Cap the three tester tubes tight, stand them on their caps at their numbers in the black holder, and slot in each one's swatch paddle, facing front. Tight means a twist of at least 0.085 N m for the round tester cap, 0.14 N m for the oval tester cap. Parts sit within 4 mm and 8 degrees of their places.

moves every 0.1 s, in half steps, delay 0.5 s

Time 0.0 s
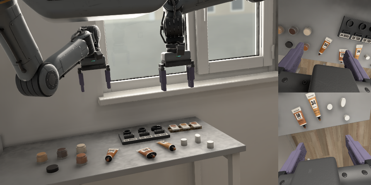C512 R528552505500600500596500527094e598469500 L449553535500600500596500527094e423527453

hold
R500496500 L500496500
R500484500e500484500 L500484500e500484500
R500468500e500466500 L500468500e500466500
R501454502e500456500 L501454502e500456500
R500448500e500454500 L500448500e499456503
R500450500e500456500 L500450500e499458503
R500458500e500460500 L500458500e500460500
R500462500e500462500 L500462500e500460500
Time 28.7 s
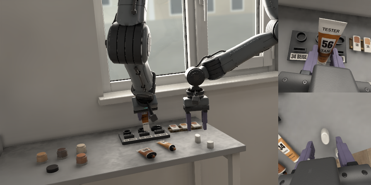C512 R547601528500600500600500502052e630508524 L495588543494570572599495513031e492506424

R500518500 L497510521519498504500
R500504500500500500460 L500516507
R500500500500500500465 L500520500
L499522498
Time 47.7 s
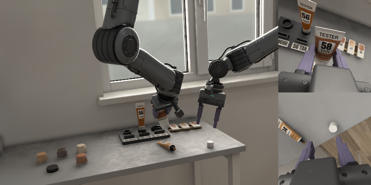C512 R554592512481598495596518479052e648498508 L512586542485569571594489531043e483507434

R498504501500500500500
L501500502500500500500
hold
L500500500
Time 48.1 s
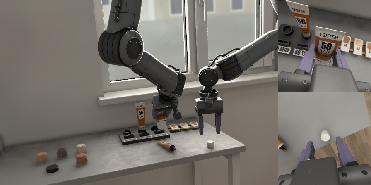C512 R557600512499600500600501497052e637505519 L512589545480571568596502527043e485508440

R500510500 L496500512508500502500
R501526497 L491498531523500507500
R502538496 L489500547534500509500
R502540499 L487500555541500509500
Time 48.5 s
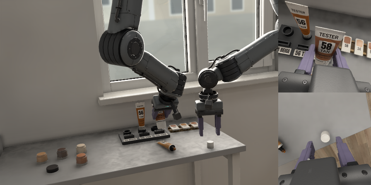C512 R556601512499600500600501497052e637505519 L512589546480571568596502527043e486509441

R500536500500500500460 L488500552541500509500
R500532500500500500460 L490502544533500508500
R500524500500500500460 L495508529522502505500
L496514512511500503500
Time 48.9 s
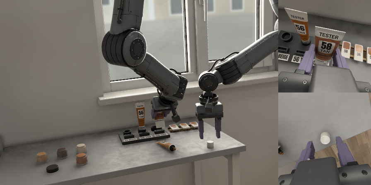C512 R557605511500600500600500497052e636506518 L510589551477562575596503527043e487509443

R500502500500500500460 L498520501
R502500499500500500466 L502520499500500500500
R500500500 L500520500
L500522500
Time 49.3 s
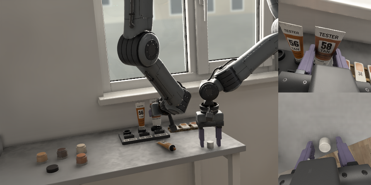C512 R557612511500600500600500497052e632507516 L508589561474539588596501527043e497511453

L500516500
hold
hold
L500500500
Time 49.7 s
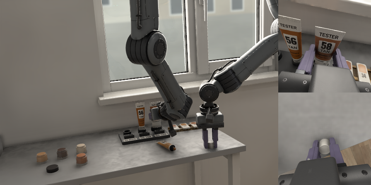C512 R557613511500600500600500497025e631507516 L508593562474534590596501527043e502511458

hold
L500500500500500500514
L500500500500500500513
hold
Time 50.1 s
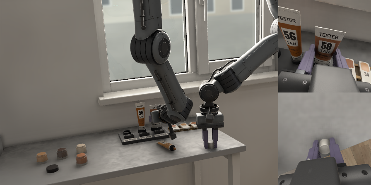C512 R557613511500600500600500497024e631507516 L507596562474535590596501527043e505511461

hold
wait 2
R500486500 L503496489
R500464500499498503500 L508490471
R497448499497488514500e549484514 L512488452494500499504
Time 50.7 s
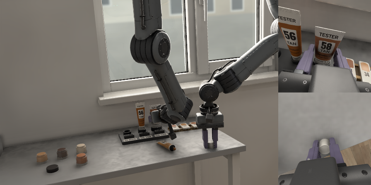C512 R557613511500600500600500497024e631507516 L507596562474535590596501527054e505511461

R493440500495472534500e575470521 L515486438484498493500e448498433
R487442506497460552500e589460532 L513492438468496487500
R484450505499454562500 L509504447452496483500
R484456505502454567500 L509512454442496480500
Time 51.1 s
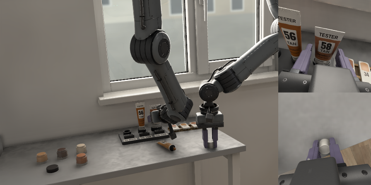C512 R557612511500600500600500497024e631507516 L508596562474535590596501527056e505511459

R487456506508456568500 L508512457438496477500
R489456505513458570500 L507512455438496477500
R487454506519462571500 L506510454440496479500
R489452505523466571500 L507508455438494477500
